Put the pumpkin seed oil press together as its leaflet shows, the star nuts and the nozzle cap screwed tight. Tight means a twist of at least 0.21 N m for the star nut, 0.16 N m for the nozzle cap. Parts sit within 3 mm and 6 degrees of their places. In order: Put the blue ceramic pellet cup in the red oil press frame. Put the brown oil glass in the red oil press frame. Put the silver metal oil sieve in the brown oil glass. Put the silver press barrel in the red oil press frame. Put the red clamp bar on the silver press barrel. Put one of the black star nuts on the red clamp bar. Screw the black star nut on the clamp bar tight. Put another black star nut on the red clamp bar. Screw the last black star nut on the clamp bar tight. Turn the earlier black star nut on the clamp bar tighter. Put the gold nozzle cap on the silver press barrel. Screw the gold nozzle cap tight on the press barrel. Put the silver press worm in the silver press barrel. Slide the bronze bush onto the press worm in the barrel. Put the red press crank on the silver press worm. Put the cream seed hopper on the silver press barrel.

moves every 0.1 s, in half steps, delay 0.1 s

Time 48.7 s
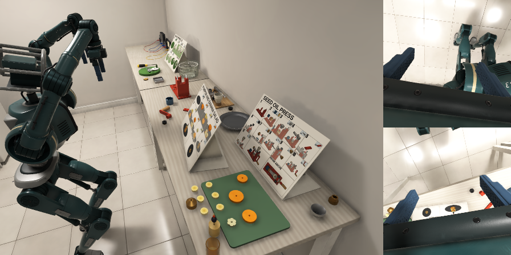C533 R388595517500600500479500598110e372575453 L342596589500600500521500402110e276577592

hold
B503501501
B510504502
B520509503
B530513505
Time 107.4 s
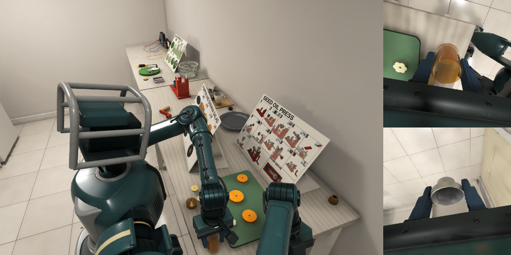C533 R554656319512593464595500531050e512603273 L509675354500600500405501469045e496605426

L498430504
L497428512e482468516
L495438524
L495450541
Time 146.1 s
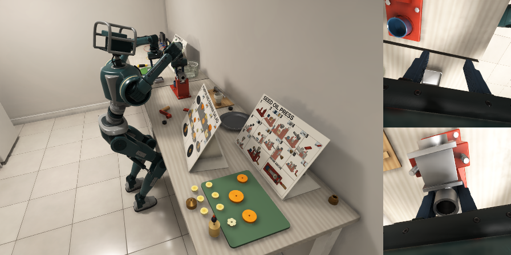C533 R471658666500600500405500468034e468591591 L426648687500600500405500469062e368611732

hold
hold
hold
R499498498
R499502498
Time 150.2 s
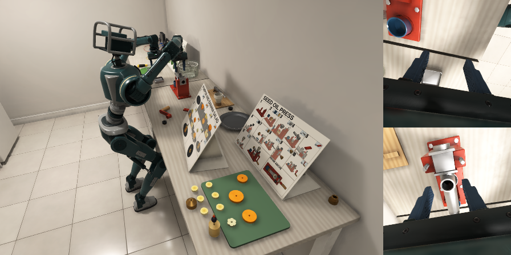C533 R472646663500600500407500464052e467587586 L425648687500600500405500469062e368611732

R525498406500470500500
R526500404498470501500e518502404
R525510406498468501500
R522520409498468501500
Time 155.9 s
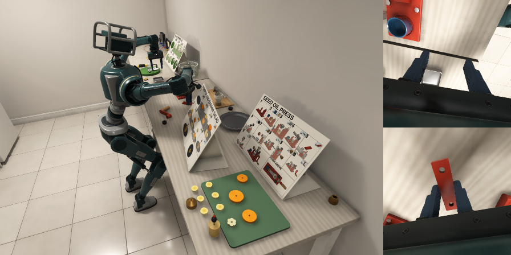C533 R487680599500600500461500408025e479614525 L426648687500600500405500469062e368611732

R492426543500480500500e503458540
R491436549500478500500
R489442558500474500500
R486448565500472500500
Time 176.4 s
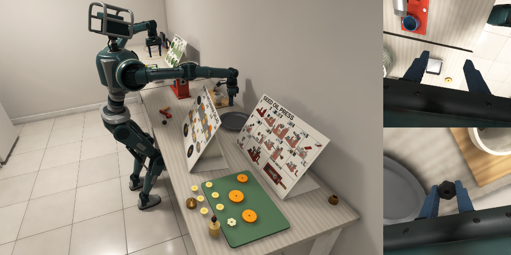C533 R556683594500600500501500600028e491611561 L426624687500600500405500469062e368587732

R488422507500496500500
R480424520501490502500
R471434534501484502500e493454498
R460446547498476501500
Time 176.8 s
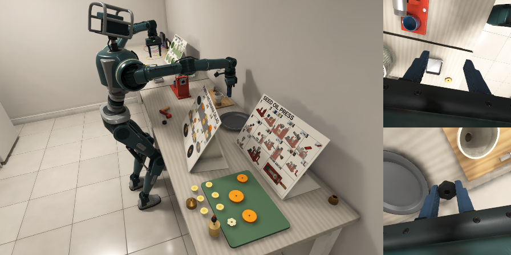C533 R553666597500600501495499600028e490602557 L426624687500600500405500469062e368587732

R451452559498470501500
R449456563500468500500
R452458563500466500500
R451458561501466502500
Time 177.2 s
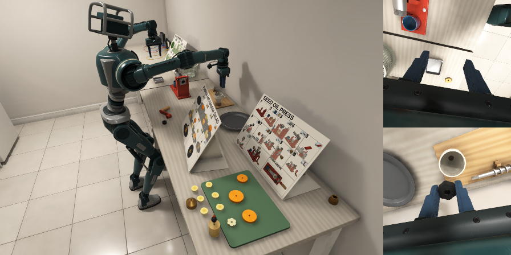C533 R542655610500600500473500596028e488593558 L426624687500600500405500469062e368587732

R449456563501468502500
R449456563500468500500
R447462559500466500500
R443468560500466500500e490474527
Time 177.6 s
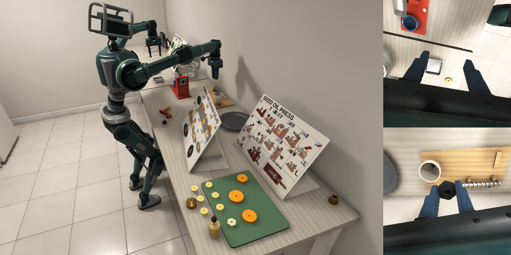C533 R531645624500600500449500586028e487588563 L426624687500600500405500469062e368587732

R439474555500468500500
R432482553501468502500
R427492549501468502500
R424496549500468500500
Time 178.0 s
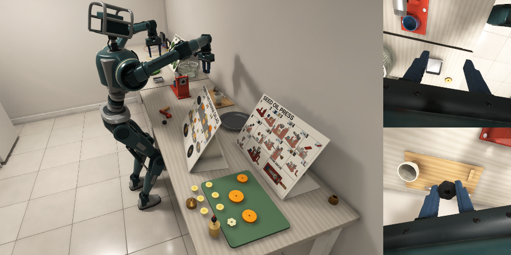C533 R519640635500600500431500573028e485583568 L426624687500600500405500469062e368586732

R421496549500468500500
R422496546500468500500e489486528
R422498546500468500500
R423498547501468502500
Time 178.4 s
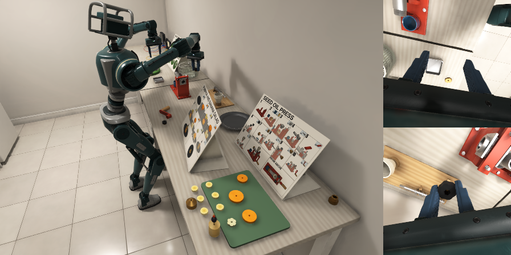C533 R499640647501600500414501550028e483581573 L426624687500600500405500469062e368587732

R426498545500468503500
R442498536498476501500
R458498527500482500500
R478500514
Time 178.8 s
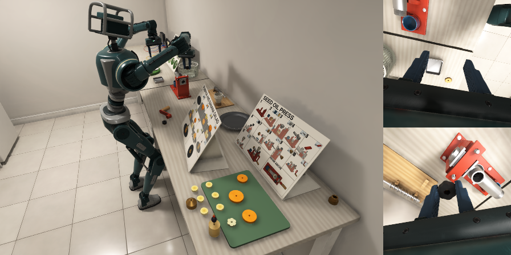C533 R485639656500600500405500531028e481580581 L426624687500600500405500469062e368587732

R495500504
hold
hold
R500510500e500496500
R500520500
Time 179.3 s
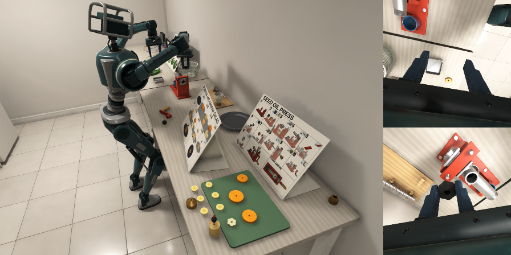C533 R483639658500600500404500529028e480580582 L426624687500600500405500469062e368587732

R498530501
R498536501
R500532500
R500524500
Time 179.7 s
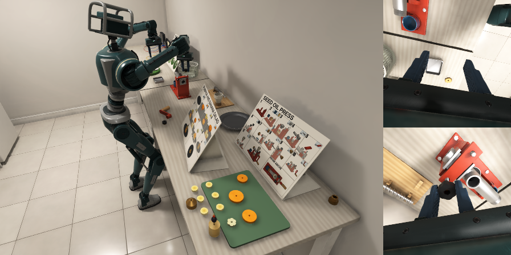C533 R483644658500600500404500529028e481582583 L426624687500600500405500469062e368586732

R500512500
hold
hold
R500502500
R502504499
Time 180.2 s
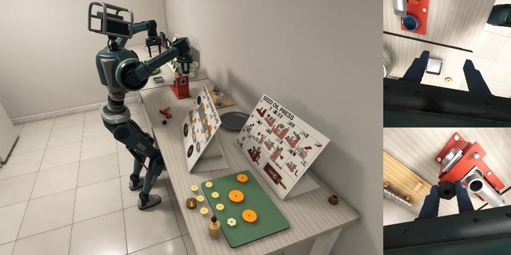C533 R483648658500600500404500529028e482583583 L426624687500600500405500469062e368586732

R502504499
R500506500
R498508501
R498508501
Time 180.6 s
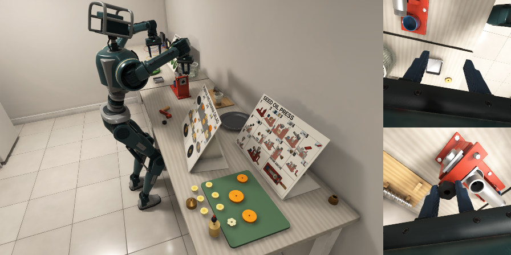C533 R483650658500600500404500529028e482584583 L426624687500600500405500469062e368586732

R500506500
hold
hold
R500500500
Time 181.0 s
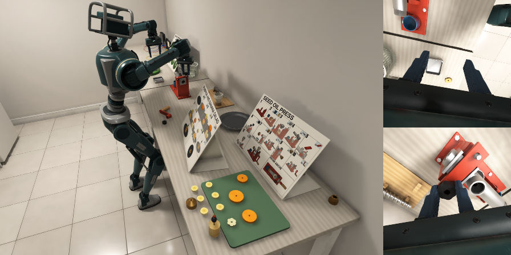C533 R483651658500600500404500529028e482584583 L426624687500600500405500469062e368586732

hold
hold
R500502500
hold
R500504500
R499506498
hold
R499508498
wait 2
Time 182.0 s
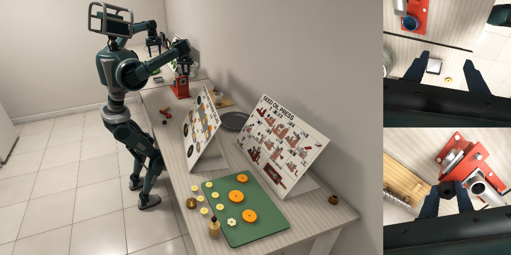C533 R483651658500600500404500529028e482584583 L426624687500600500405500469062e368586732

R499508498500514500506
R500508500500532500500
R500508500498550501500e494490505
R500508500498564501500
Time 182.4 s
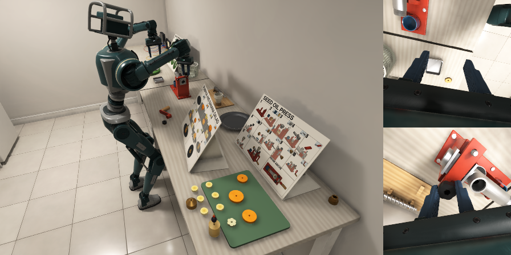C533 R483651658500600500410500544028e482584583 L425624687500600500405500469062e368586732

R498508501500572500500
R498508501500572500500
R498508501500572500500e491486504
R498508501500574500500
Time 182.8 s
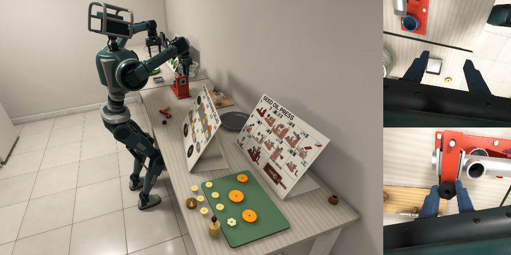C533 R483651657500600500439500579028e480581584 L426624687500600500405500469062e368586732

R498508501501572502500
R498508501501572502500
R498508501498574501500e489484508
R498508501498572501500
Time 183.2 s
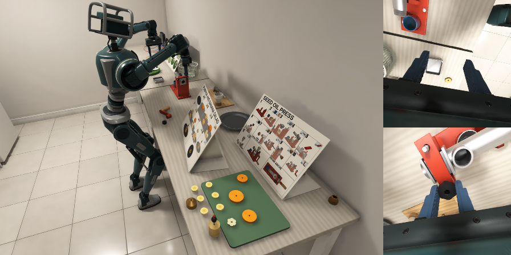C533 R483651657500600500497500600028e478578585 L425624687500600500405500469062e368586732

R497508500500572500500
R497508500500570500500
R497508500501558502500
R497508500501542502500e491490504
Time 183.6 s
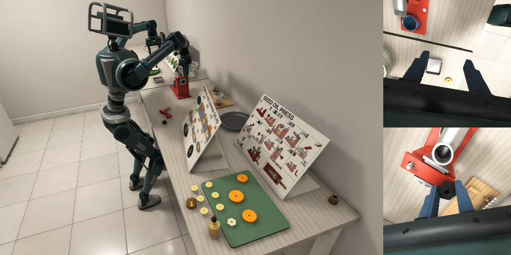C533 R483651657501600500543500590028e476574586 L426624687500600500405500469062e368586732

R497508500498522501500
hold
hold
R497508500500516500500
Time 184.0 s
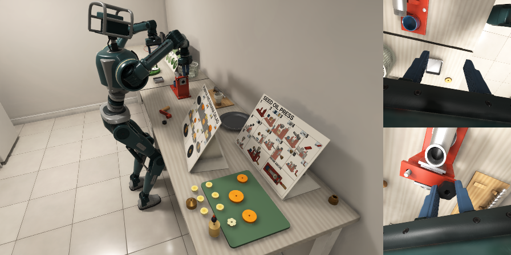C533 R482651657501600500559500580028e475573587 L425624687500600500405500469062e368587732

R497508502500536500500
R497508502500554503500
R498508501501568502500
R498508501500576500500e498498504
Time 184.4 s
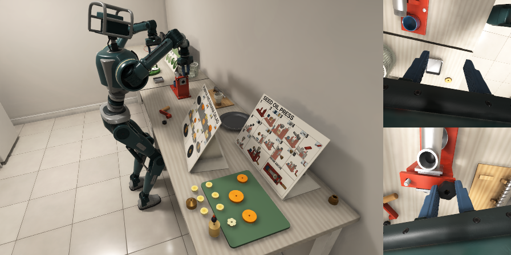C533 R482651657500600500581500558028e474572587 L426624687500600500405500469062e368587732

R498506501500578500500
R498506501501578502500e503506500
R498508501500576500500
R500506503500576500500e502504503
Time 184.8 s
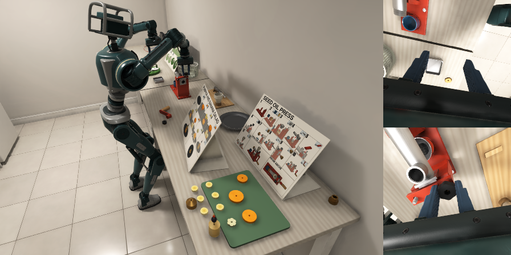C533 R482651657500600500600500503028e473571588 L425624687500600500405500469062e368587732

R500506503501578502500
R500506503501578502500e504506499
R500506503500576500500
R500506503500576500500e500502503
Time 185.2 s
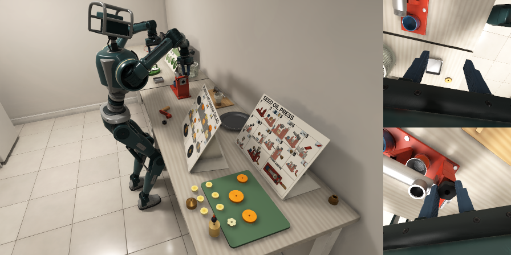C533 R482652657500600500585500448028e473571588 L425624687500600500405500469062e368586732

R500506503500578500500e504506499
R500506503501578502500
R500506500501576502500e502502499
R498506501500576500500
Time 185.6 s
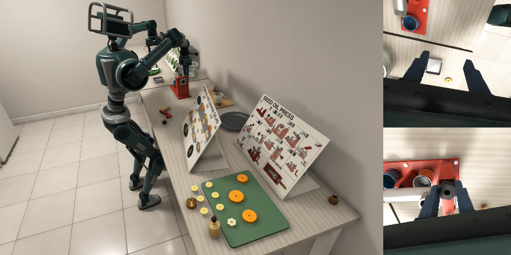C533 R482652658500600500542500409028e473571588 L425624687500600500405500469062e368586732

R498506501500578500500e504506499
R498506501500578500500
R498506501501576502500e503502500
R500506500500578500500e503504500
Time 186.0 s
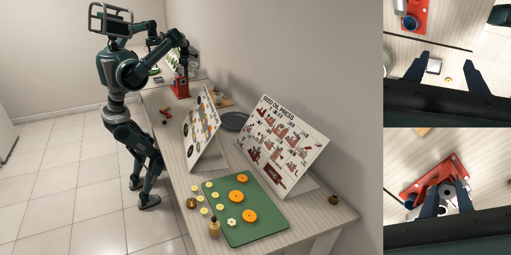C533 R482652658500600500485500401028e473571588 L426624687500600500405500469062e368587732

R500506500500576500500
R500506500501576502500e502502499
R500506500500578500500
R500506500500578500500
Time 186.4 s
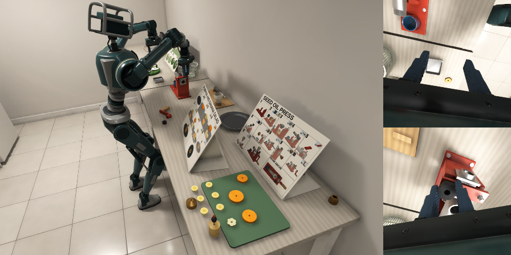C533 R482652658500600500433500426028e473571588 L425624687500600500405500469062e368587732

R500506500500574500500
R500506500500560500500
R500506500500544500500
R500506500500524500500
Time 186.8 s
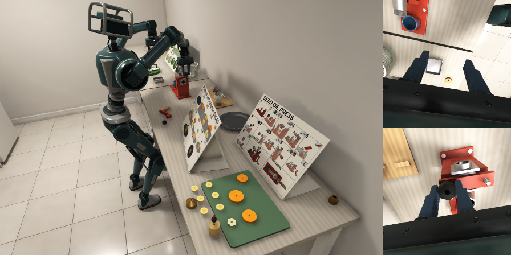C533 R483652658500600500406500466028e470568589 L425624687500600500405500469062e368586732

R500506500500508500500
hold
hold
R500506500500502500514
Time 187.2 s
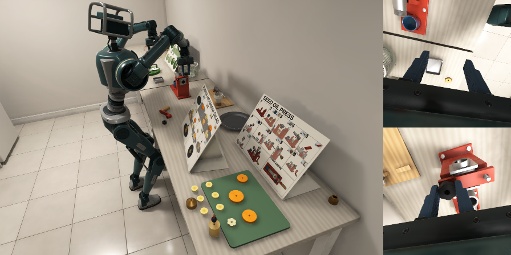C533 R483652658500600500404500473028e469567590 L425624687500600500405500469062e368586732

R500506500500502500513
R500502500500500500500
hold
hold
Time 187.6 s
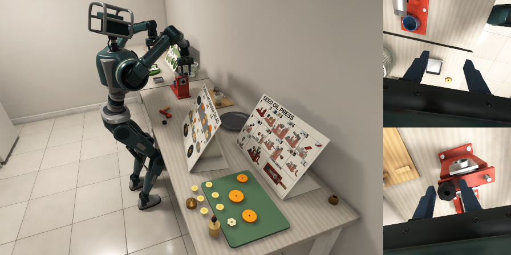C533 R482652658500600500404500473042e469568590 L426624687500600500405500469062e368587732

hold
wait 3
R500500500500480500500
R500500500500454500500
R500500500500430500500
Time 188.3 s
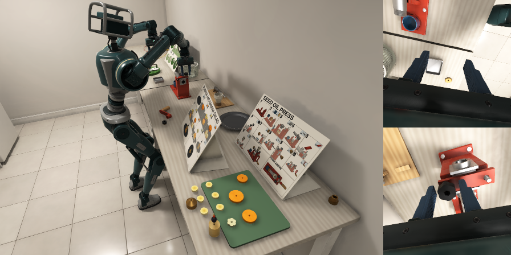C533 R482652658500600500405500467041e470568589 L426624687500600500405500469062e368586732

R501500502500414500500
R501502502500406500500
R500500500500402500500
R500500500500402500500
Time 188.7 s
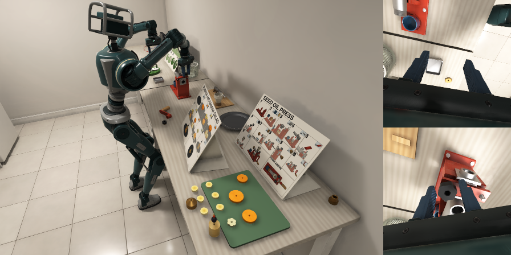C533 R482652658500600500435500424041e474572587 L426624687500600500405500469062e368586732

R498500501500404500500
R500500500500404500500
R500500500500404500500
R498500501500402500500
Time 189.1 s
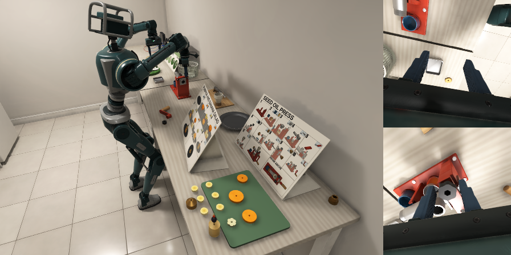C533 R482652658500600500513500401041e478577585 L426624687500600500405500469062e368586732

R498500501500402500500
R500502500500404500500e509516496
R500500500500404500500
R500500500500402500500
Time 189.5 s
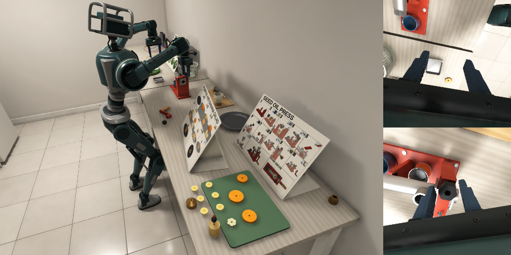C533 R482652658500600500577500436041e481582584 L426624687500600500405500469062e368586732

R500500500500404500500
R499500498500402500500
R499500498500402500500e505512496
R498502501500404500500
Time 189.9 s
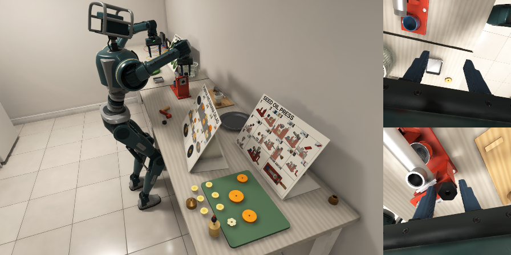C533 R482652657500600500600500506041e483586583 L426624687500600500405500469062e368586732

R500502500500402500500
R502500499500402500500
R499500498500404500500
R499500498500404500500e504510499
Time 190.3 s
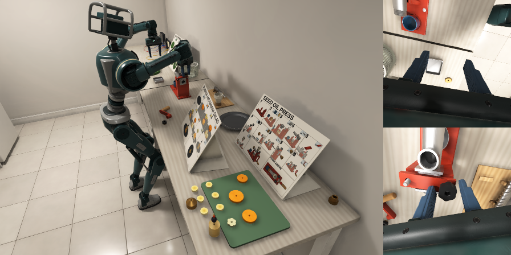C533 R482652657500600500569500572041e484589583 L426624687500600500405500469062e368587732

R500500500498404501500
R500500500500402500500
R500500500500402500500
R500500500500402500500
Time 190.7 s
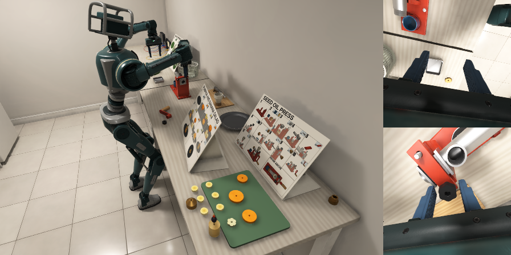C533 R482652657500600500502500600041e485592582 L426624687500600500405500469062e368587732

R500498500500408500500e501506502
R500500500500424500500
R500500500500446500500
R500500500500472500500
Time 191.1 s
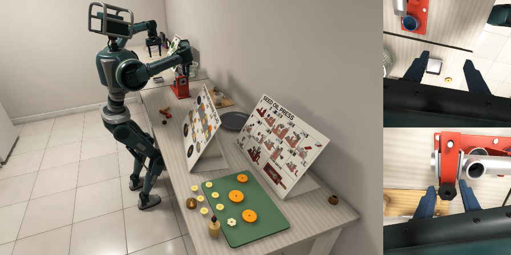C533 R483652657500600500438500579041e486594582 L426624687500600500405500469062e368587732

hold
R500500500500498500500
hold
hold
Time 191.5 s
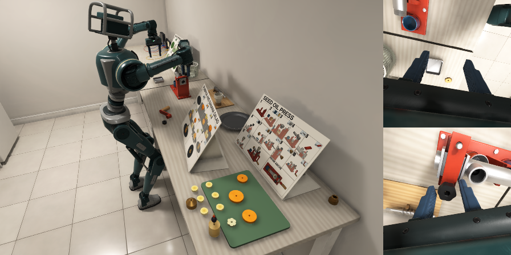C533 R483652657500600500428500570041e486595582 L426624687500600500405500469062e368587732

R500500500500502500496
hold
R500500500500500500496
hold
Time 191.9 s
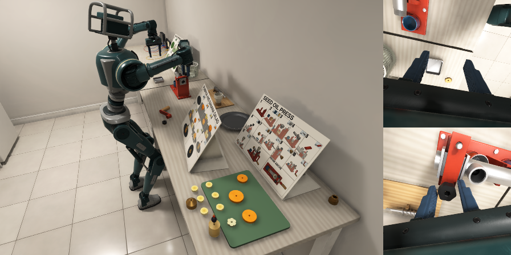C533 R483652657500600500429500570037e486595582 L426624687500600500405500469062e368587732

R500500500500500500496
hold
R500500500500500500496
hold
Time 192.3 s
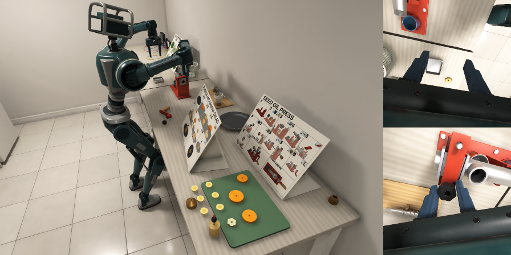C533 R483652657500600500429500570031e486595582 L426624687500600500405500469062e368587732

R500500500500500500496
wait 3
R500500500500516500500
R500500500500534500500
R500500500500554500500
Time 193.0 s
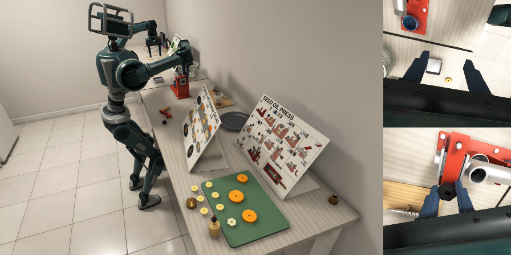C533 R483652657500600500432500574028e486595582 L426624687500600500405500469062e368587732

R500500503500568500500
R501500502500574500500e495486504
R500500500500576500500
R500500500500576500500
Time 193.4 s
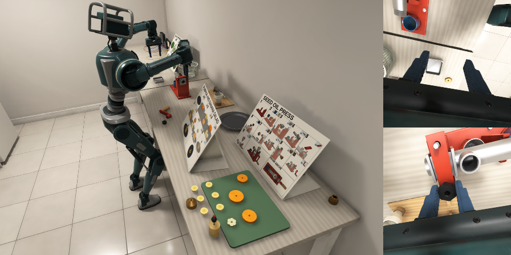C533 R483652657500600500474500597028e485593582 L426624687500600500405500469062e368587732

R500500500500574500500
R500500500500576500500
R500500500500576500500
R500502500500576500500
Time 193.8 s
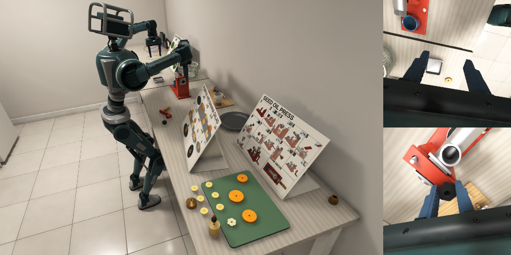C533 R482652657500600500532500595028e485591582 L426624687500600500405500469062e368587732

R500502500500574500500e495484504
R500502500500574500500
R500502500500576500500
R500502500498576501500
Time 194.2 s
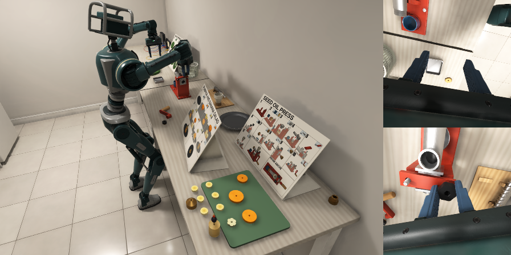C533 R482652657500600500579499562028e484588583 L426624687500600500405500469062e368586732

R500502500500574500500
R500502500500574500500
R500502500500572500500
R500502500500560500500e492486503
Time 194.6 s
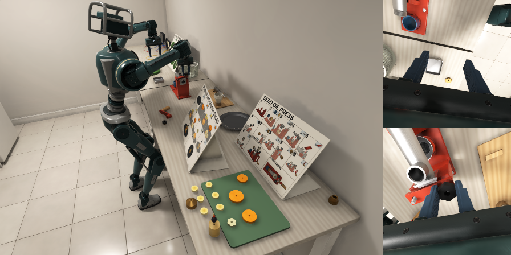C533 R482652657500600500599500516028e483586583 L426624687500600500405500469062e368586732

R500502500500542500500
R500502500500522500500
hold
hold
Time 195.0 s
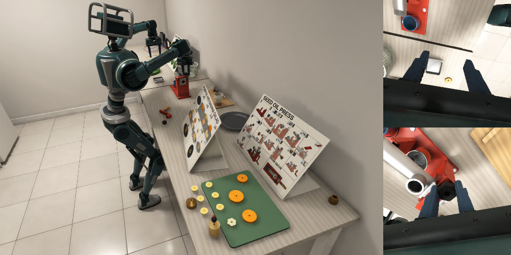C533 R482652657500600500597500475028e482584584 L426624687500600500405500469062e368587732

R500502500500516500500
R500502500500536500500
R498502501500552500500
R498502501500568500500
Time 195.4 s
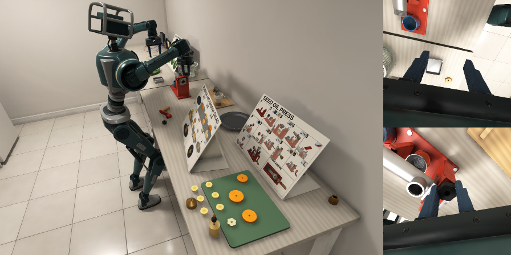C533 R482652657500600500593500462028e481584584 L426624687500600500405500469062e368587732

R498502501500574500500
R498502501500574500500
R498502501500576500500e491482504
R498502501500574500500
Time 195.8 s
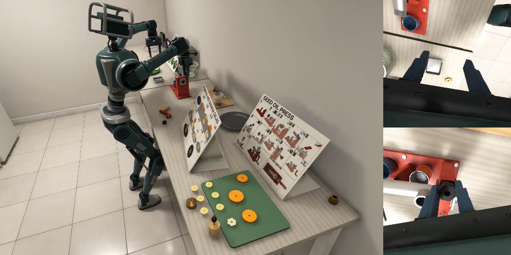C533 R482652658500600500559500419028e480581584 L426624687500600500405500469062e368587732

R497502500500574500500
R497502500500576500500
R497502500500576500500
R498502501500574500500e486480508
